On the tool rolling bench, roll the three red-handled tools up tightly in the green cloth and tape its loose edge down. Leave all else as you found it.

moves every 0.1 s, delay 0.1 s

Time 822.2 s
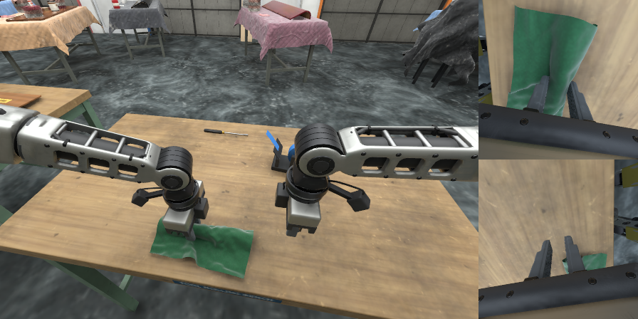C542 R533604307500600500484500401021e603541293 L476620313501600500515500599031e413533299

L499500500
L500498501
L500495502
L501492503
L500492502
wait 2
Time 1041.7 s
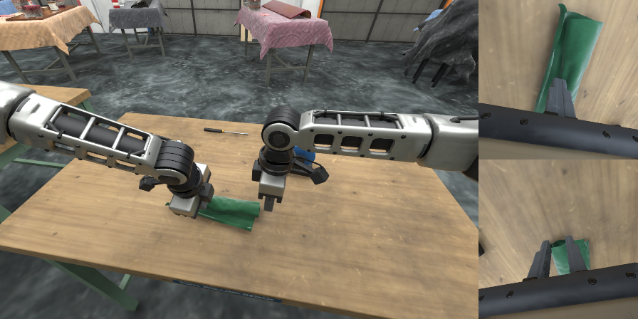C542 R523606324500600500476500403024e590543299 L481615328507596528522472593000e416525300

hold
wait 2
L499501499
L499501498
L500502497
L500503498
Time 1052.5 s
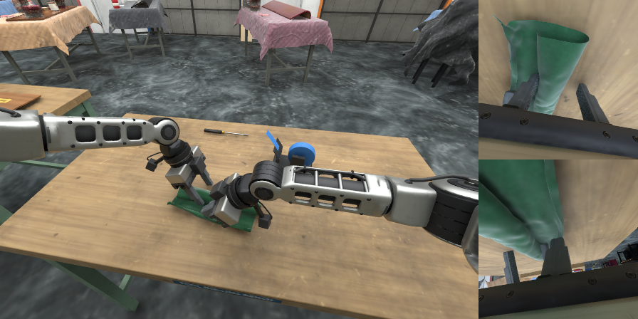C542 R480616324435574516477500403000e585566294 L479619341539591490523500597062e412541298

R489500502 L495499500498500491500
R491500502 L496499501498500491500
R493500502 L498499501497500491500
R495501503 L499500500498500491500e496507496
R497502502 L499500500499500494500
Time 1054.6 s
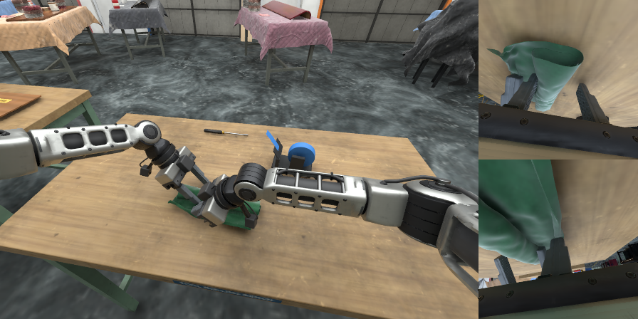C542 R474619326435574516477500403000e578568295 L478619343556582487523500597062e409547295

L501500503
L501500503
L501501503
L500501503
L500500503
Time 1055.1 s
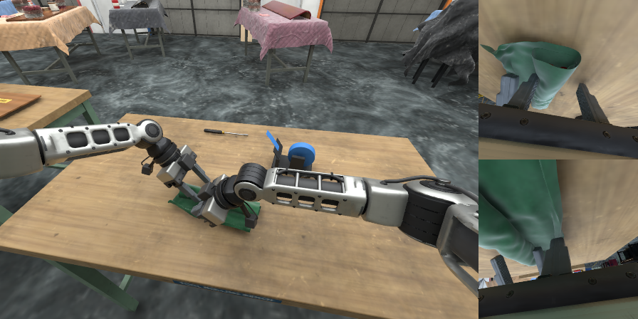C542 R474619326435574516477500403000e578568295 L478619344556582487523500597062e410548296

L501500503
L502500503
L501500503
hold
L500500501
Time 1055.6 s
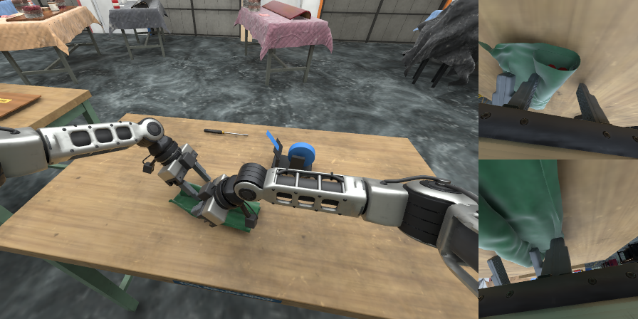C542 R474619326435574516477500403000e578568295 L478619346556582486523500597062e411548297

hold
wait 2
R501500500 L500500499
R501498500 L499499497500500500497
R501496499 L497497497500500501500
R502494499 L496494499501500503497
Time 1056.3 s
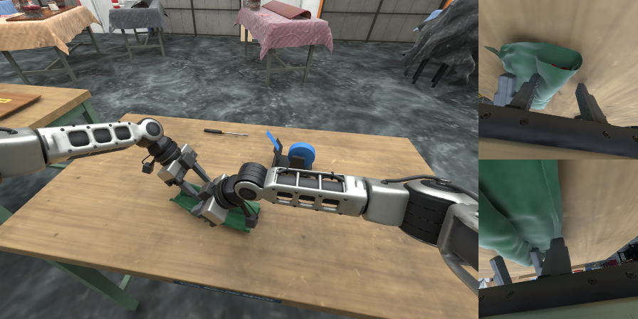C542 R475618326435574516476500403000e579568295 L478619345556582487523500597059e410547296

R503494499 L495491499501501503500
R503495499500500499514 L493489500500501503497
R504495499499501497506 L492488500500501503500
R506495498498501494500 L493489499501501503497
R509495497498501493506 L495490499501501502500
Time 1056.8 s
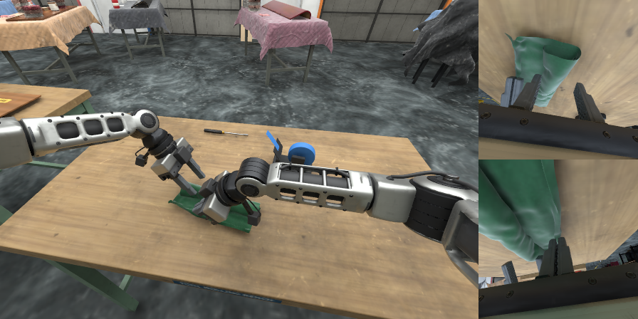C542 R477615325439578515475500403002e580565296 L474613344550585487525500597050e408543295

R511495496498502493507 L496492498501501503497
R513495496498502492500 L496495498501501505500e499489501
R512495495498501492503e502488505 L496498496502501507500
R513495496498501493500 L496498495502501508500
R513496495498501493503 L496498493502501507495
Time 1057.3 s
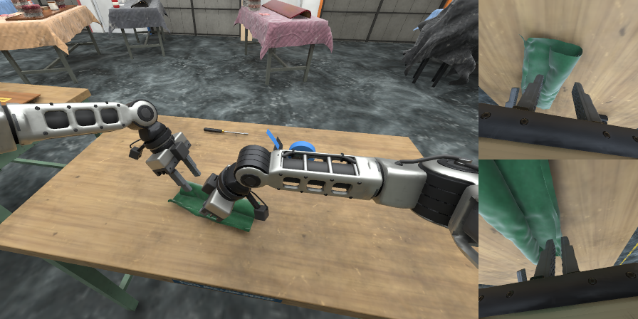C542 R484612323451586514473500404011e581560298 L472610343541590489526500596047e407536295

R512499495497502492500 L497500490502502507500
R510498496498502492500 L497499491503502508497
R509499496498501493500 L497500490503501508500
R509500497497501493505 L497499491502501508497
R509501497497501492500 L497500491501502508500
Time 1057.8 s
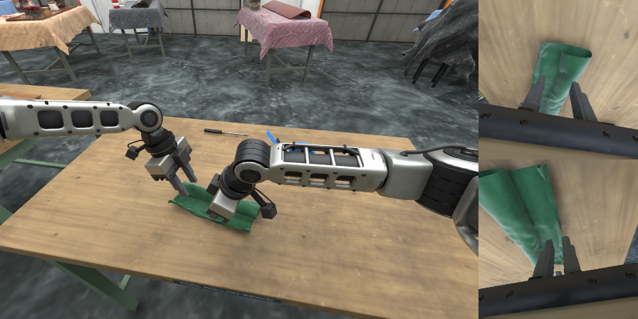C542 R490611321464592511470500405019e580556300 L470609337527596492529500596036e406532295

R508501497497501492500 L498500492502502508500
R508501496497501492500 L498501492502501507500
R508500496497501492504 L498500493502501505500
R507500497497501493500 L497501493502501505500
R507501497498501493500 L497502493502501505497
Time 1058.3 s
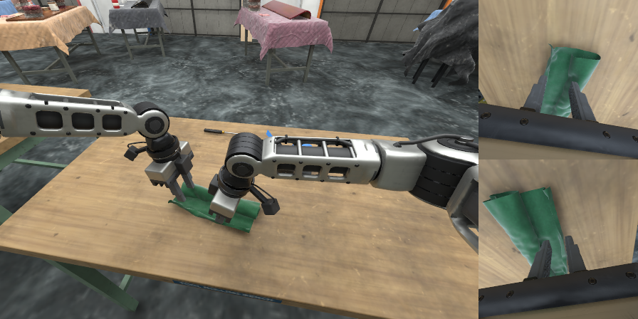C542 R494612319478597507468500405023e577553301 L469610333515599495531500595036e407528296

R508501497498501492500 L499502493502501505500
R508500497497501492505 L499502494502501505500
R507500497497501492500 L499503494501501505500
R505501497497501492500 L499503494501501505497
R505500498497501493500 L499503494502502505507
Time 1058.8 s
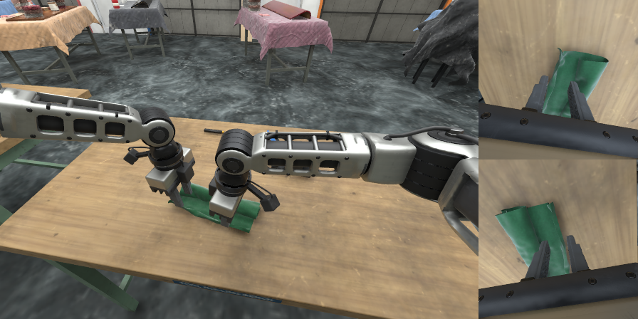C542 R498612317493600502466500406028e573551303 L468611330505600498533500594030e409527297

R505500498498501493500 L498503495502501505500
R503500499499501495500 L499502497501501503500
R501500499499500498505
R500500500500500500500 L500500500500500500500
R500500500500500501497
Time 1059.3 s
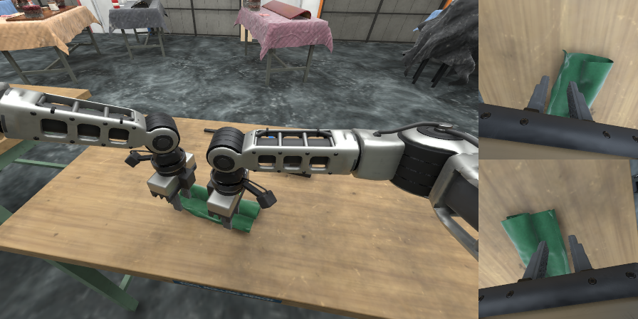C542 R500612317500600500465500406033e570550303 L468612328500600500535500594030e410526297

hold
R500500500500500500500
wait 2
R500503500 L500504500
R501506499 L499507501
R501508499 L499508502
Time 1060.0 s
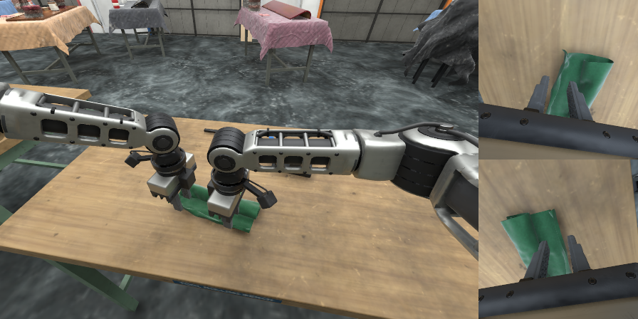C542 R500613317500600500465500406030e570551303 L468613328500600500535500594030e410527297

R501508500 L499508502
R500508501 L499508501
R500507500 L499507501
R500507499 L499507502
R501508499 L498507502
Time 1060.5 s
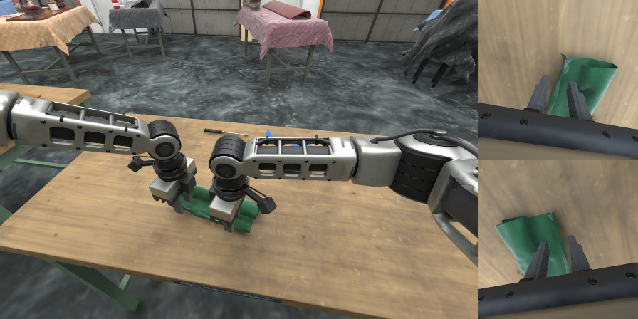C542 R500617317500600500465500406030e570553303 L467617329500600500535500594030e411529298

R501508500 L498508502
R500507500 L499507501
R500504500 L500504501
Le502497501
Re500496501
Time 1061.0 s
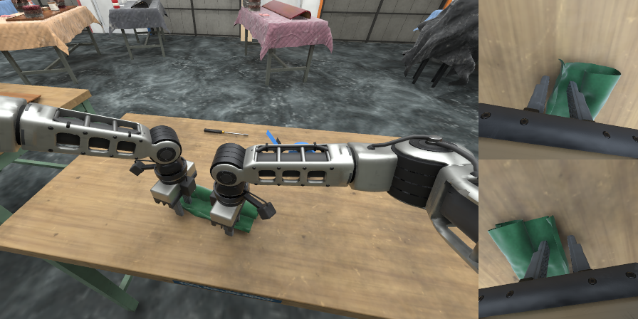C542 R500621317500600500465500406030e570554302 L467620330500600500535500594030e412531299

hold
hold
R500500500500500500494 L500500500500500500494
hold
hold
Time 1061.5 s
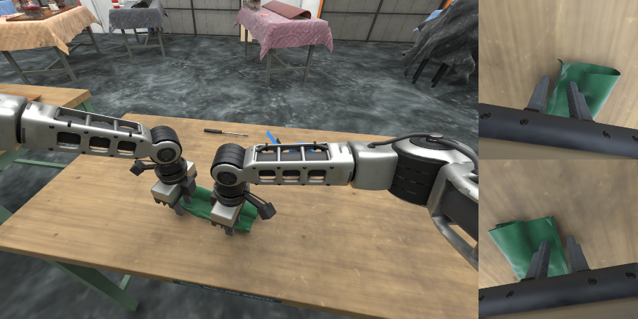C542 R500621317500600500465500406024e570553303 L467621330500600500535500594024e412530299

hold
R500499501500500500494 L500500500500500500494
hold
R500500500
R500500500500500500495 L500500500500500500495
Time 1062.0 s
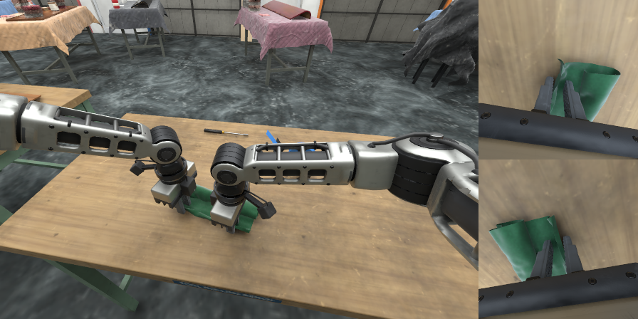C542 R500620317500600500465500406018e570553303 L467620330500600500535500594018e412530299

hold
R500500500
hold
R500500500500500500496 L500500500500500500497
L500500500500500500505
L501500500500500500509
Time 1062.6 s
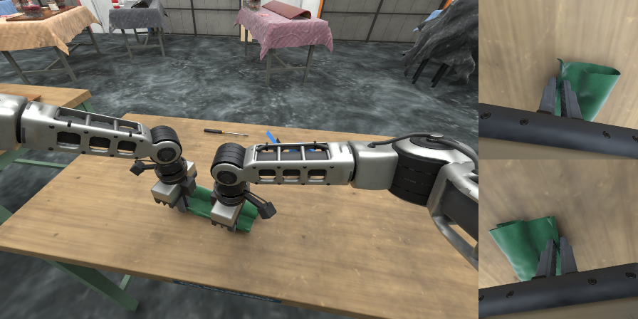C542 R500620317500600500465500406008e570553303 L467620330500600500535500594008e412530299

hold
hold
R500499500500500500497 L500499500500500500497
hold
hold
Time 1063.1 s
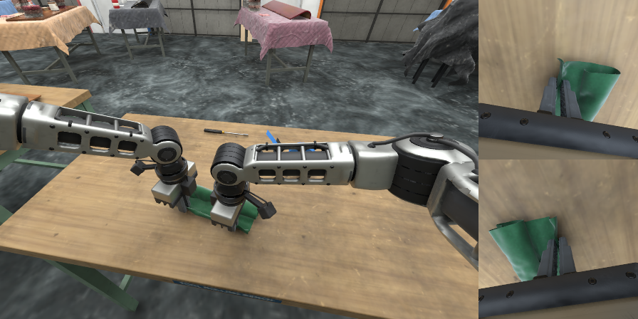C542 R500620317500600500465500406006e570553303 L467620330500600500535500594009e412530299

hold
L499500500500500500503
R500500500500500500509 L499500500500500500505
hold
R500500500500500500490 L500500500500500500495
